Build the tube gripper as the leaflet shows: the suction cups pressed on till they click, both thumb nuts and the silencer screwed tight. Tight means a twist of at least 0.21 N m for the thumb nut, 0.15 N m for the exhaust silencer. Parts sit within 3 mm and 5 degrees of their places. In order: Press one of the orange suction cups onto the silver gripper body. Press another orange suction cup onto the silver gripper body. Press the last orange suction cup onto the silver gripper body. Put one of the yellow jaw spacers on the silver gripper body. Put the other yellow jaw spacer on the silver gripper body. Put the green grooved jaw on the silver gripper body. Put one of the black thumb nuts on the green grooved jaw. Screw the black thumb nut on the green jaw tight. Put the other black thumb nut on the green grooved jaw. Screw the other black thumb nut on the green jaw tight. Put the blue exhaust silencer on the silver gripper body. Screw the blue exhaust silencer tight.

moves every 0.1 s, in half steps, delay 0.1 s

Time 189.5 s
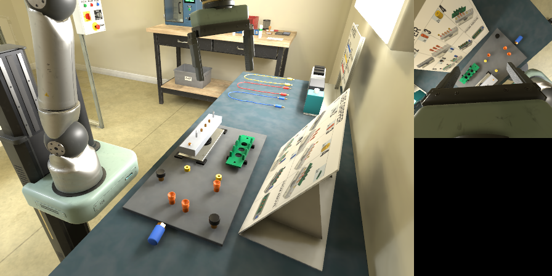C532 R513546387516597481409507460110e417511409

hold
R500504500
R500516500e500516500
R500532500e500534500
R500544500e500542500
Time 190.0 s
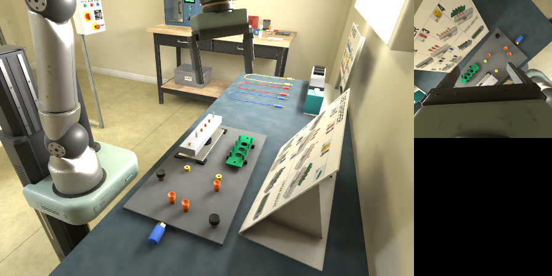C532 R513547387516597481409507460110e417512409

R500550500e497540500
R500548500e497540500
R500542500e500540500
R500538500e500540500
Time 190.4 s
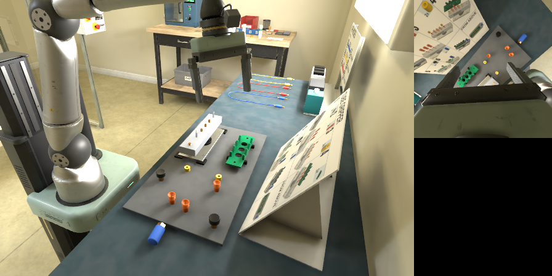C532 R513559387516597481409507460110e417521410

R500536500e500540500
R500540500e500540500
R500538500e500540500
R500528500e503540500
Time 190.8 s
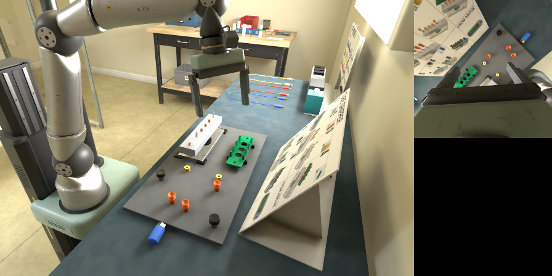C532 R513568387516597481409507460110e417530410

R500514500e503528500
hold
hold
hold
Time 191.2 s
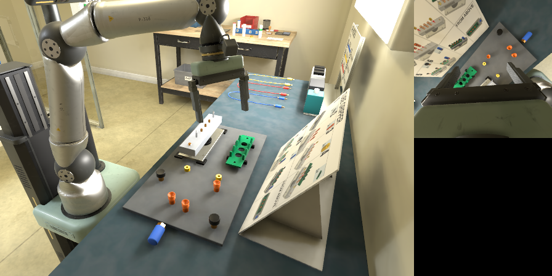C532 R513571387516597481409507460110e417536409

hold
R489496494500506500460
R477494488503514500460
R469502484504524498460
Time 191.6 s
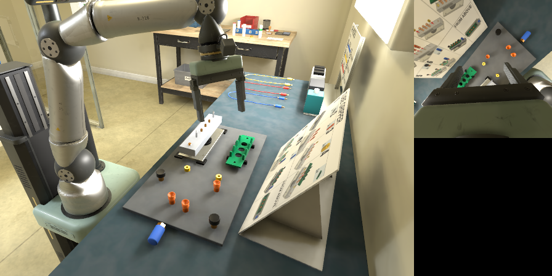C532 R512570386515597481407507463081e416536409

R469514484504532498464
R471518485506534499500
R471522485506536499500
R472522487506538499500
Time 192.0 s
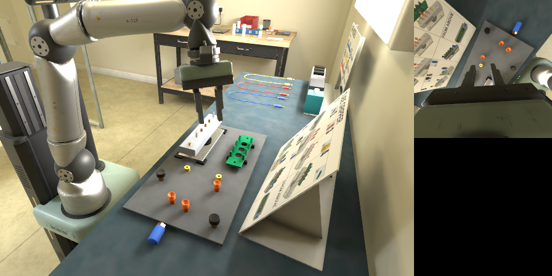C532 R505573382512597481401510487034e412535410

R474522488506536499500
R474524488506536499500
R474524488506538499500
R476526489506538499500
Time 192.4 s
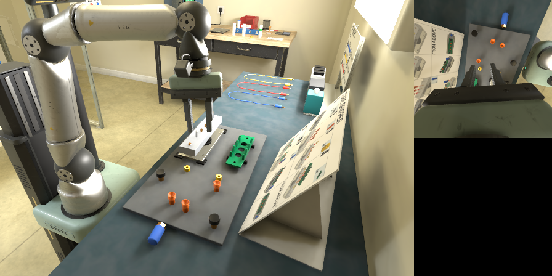C532 R499578379508598482402511516034e408535410

R476528489504536498500
R476526489504536498500
R478528489506536499500
R480530490506536499500
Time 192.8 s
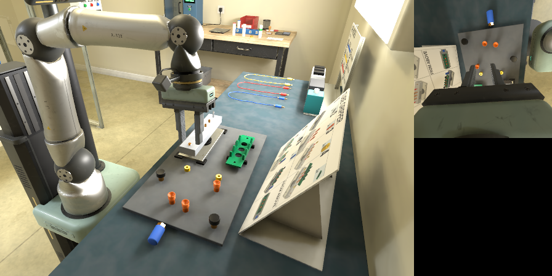C532 R494584377504599485411511544034e404535410

R479530492506536499500
R479530492506536499500
R480530490506536499500
R480530493504538498500
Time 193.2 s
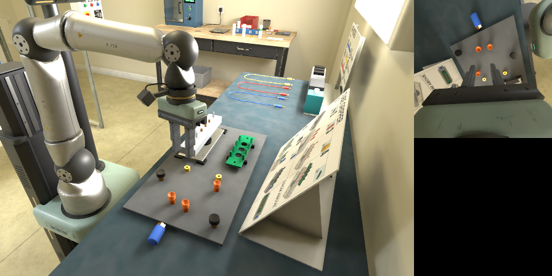C532 R489591375501599488427509568034e403535410

R482532494504538498500
R485532494507536498500
R488532493507536498500
R486534495506536499500
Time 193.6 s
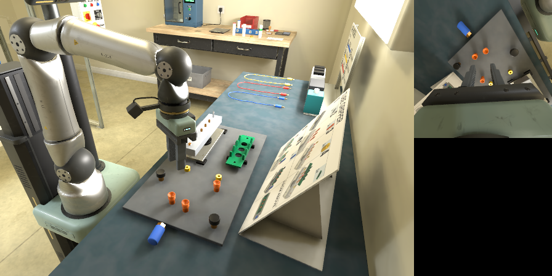C532 R485598373500600492450507586034e401535410

R486534495506536499500
R489534494504536498500
R490534497506536499500
R494536498506536499500
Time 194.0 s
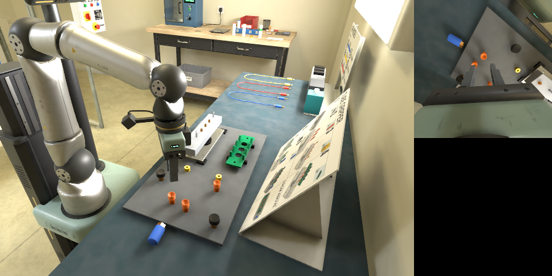C532 R483606372499600496476504597034e401535410

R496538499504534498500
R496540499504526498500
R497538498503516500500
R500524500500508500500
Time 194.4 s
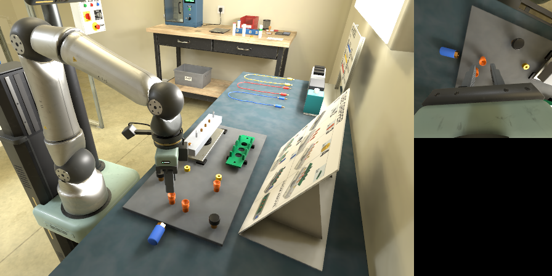C532 R482614372500600500497500600034e402535410

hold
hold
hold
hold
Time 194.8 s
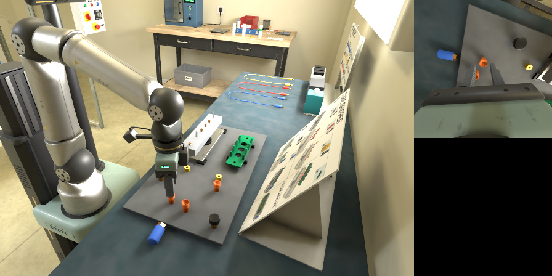C532 R481617372500600500501500600034e402535409

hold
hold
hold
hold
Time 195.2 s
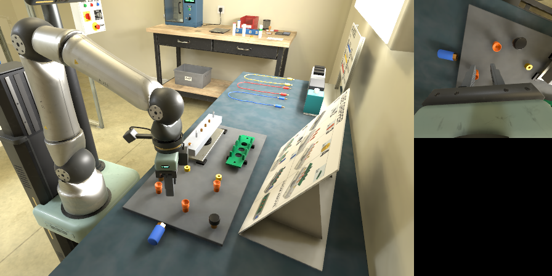C532 R481617372500600500501500600034e402535409

hold
R499494502503508500500
R496488502506518502500
R495488504508526503500
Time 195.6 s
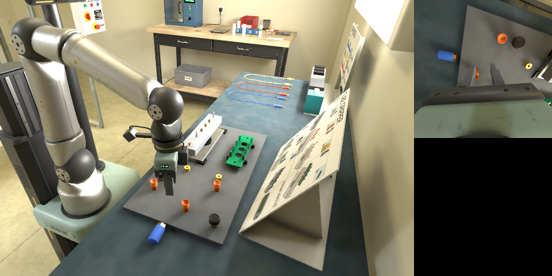C532 R481616372500600501505499600034e402535409

R495492506508532503500
R492492507508534503500
R492492507508534503500
R491494508508534503500
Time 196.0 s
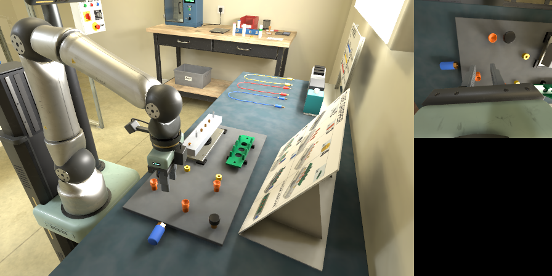C532 R480614374498600507530494595034e402535409

R491494508509534504500
R491496508510534503500
R491496508508534503500
R491496508508534503500
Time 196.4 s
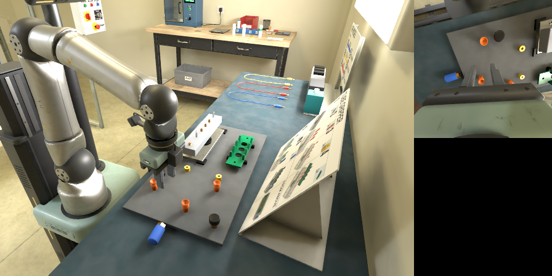C532 R478613375499599514554489583034e401535409

R494498508509534504500
R491498508509536504500
R491498508508534503500
R491498508509534502500
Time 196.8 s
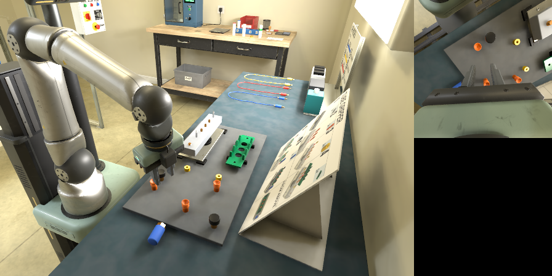C532 R476612377501598521575486565034e400535410

R493498510510534503500
R493498510509534504500
R492500507508534503500
R492500507508534503500
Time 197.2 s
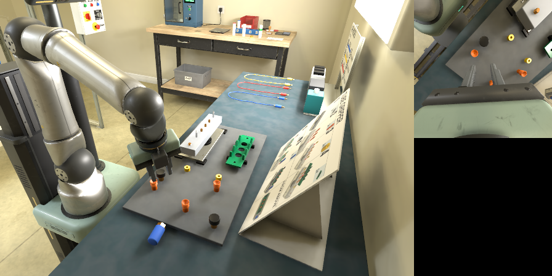C532 R474611379504596527590484542034e398535411

R491498508508534503500
R494498508508534503500
R492500507509534504500
R494502508510534503500
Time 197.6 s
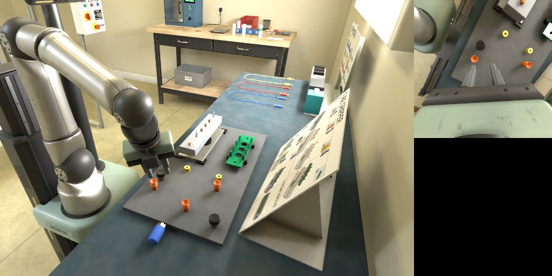C532 R473611381509595530597485519034e394535412

R491500508509534502500
R492502507508536503500
R495502506508534503500
R494502508508534503500
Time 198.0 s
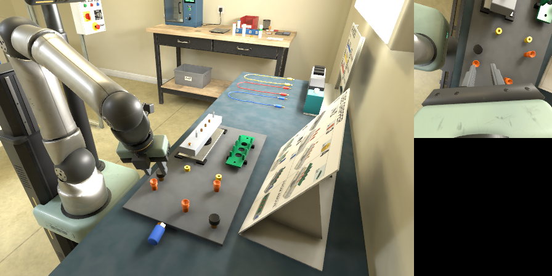C532 R471612382516593533598487487034e391535414

R492502507508534503500
R494504505509534504500
R494504505509534504500
R494506505508534503500
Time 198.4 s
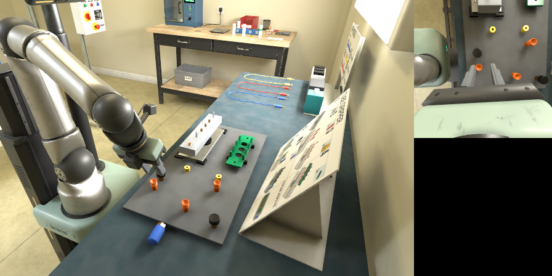C532 R470612384522591534592492461034e387536417

R494506505509534502500
R496506505509534502500
R498508503508532503500
R498510503505526504500
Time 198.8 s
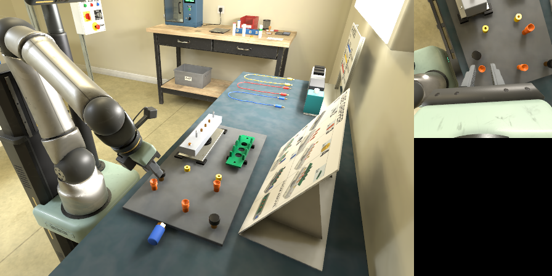C532 R469614385530590533578497438034e383536420

R499510502503518502500
R497506500503510500500
hold
R500500500500500500500
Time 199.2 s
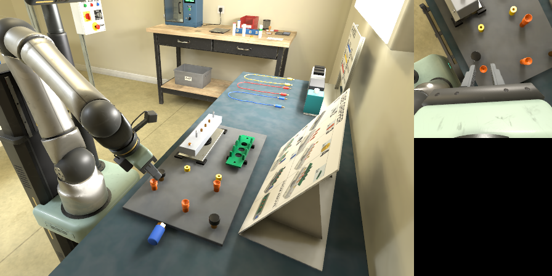C532 R468616385533589532570499429034e382537422

hold
R500502500
R500520500
R500538500
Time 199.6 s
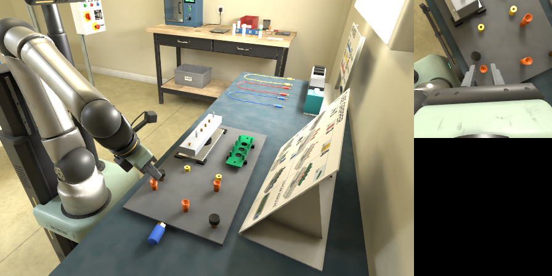C532 R468616385533589532570499429034e382537421

R501546498
R498542499
R500524500
R500506500
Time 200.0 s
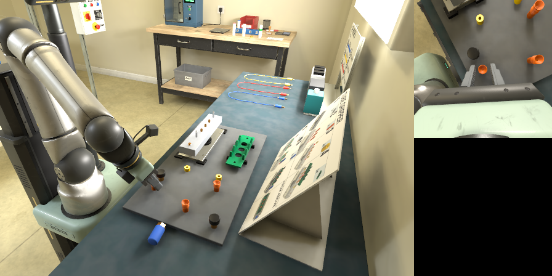C532 R468625385532589532571500429034e385536419

hold
R500500500500500500475
hold
R500500500
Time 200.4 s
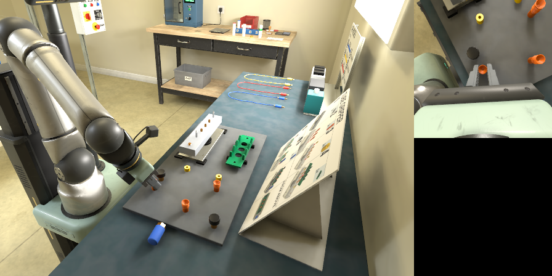C532 R468626385532589532571500429018e385536419

hold
hold
Re492500487
R500500500500500500495e484500478
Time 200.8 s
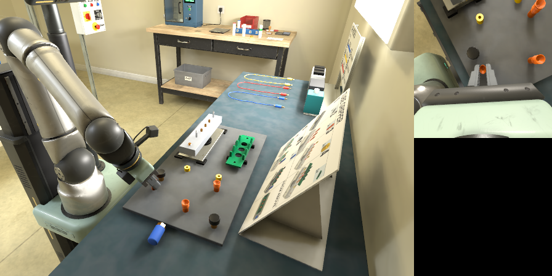C532 R468626385532589532570500429013e385536419

Re484502478
Re484504478
Re484504478
Re482504477
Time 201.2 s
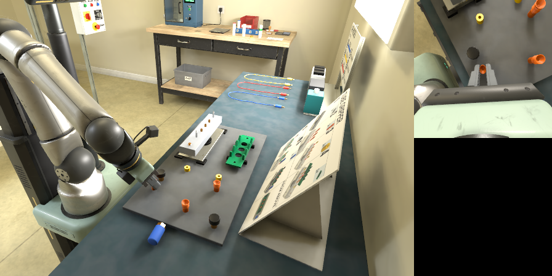C532 R468626385532589532571500429013e382536414

Re484504475
Re484504475
Re483506472
Re482506471
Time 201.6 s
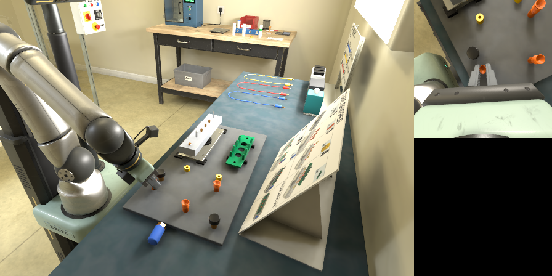C532 R468626385532589532571500429013e378537409

Re481508468
Re480508467
Re481510466
R500490500e479512469
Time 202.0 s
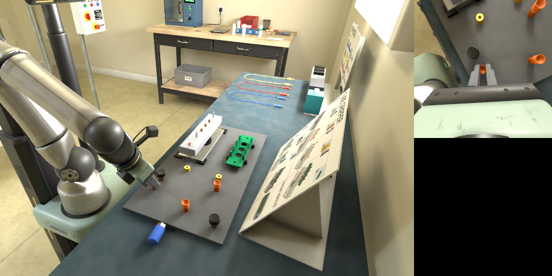C532 R468626385532589532571500429013e373539402

R502472501e473514472
R506450509e473514479
R512432521e478510486
R521428541502498501500e492504494
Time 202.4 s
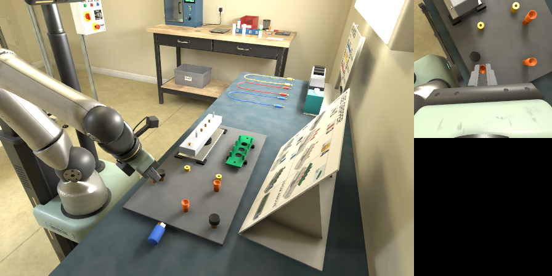C532 R469617387533589532570500429013e368541396

R531436561502498501500e509496502
R540450576e521490516
R546462582500498500500
R548472586
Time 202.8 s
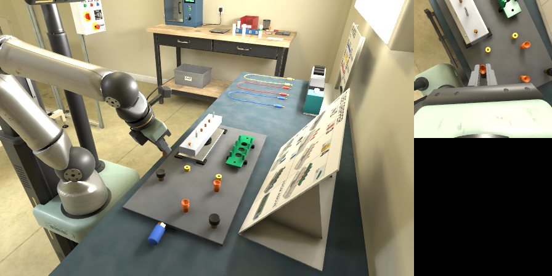C532 R477604401531589532571500430013e369541397

R546478588501498498500
R548484589
R550490590
R550494590500498500500
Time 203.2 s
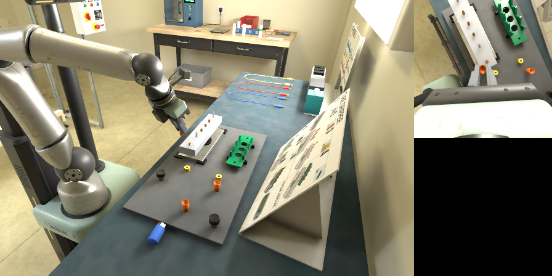C532 R486600418531589532572500431013e378538401

R550498590
R548504589501498498500
R548508589
R546512585
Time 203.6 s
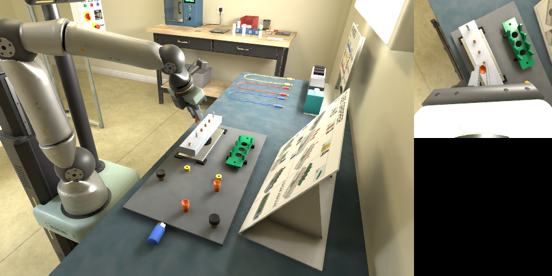C532 R498600441531589533573500432013e390535406

R544518581501498498500
R535522564
R523526540
R510520517
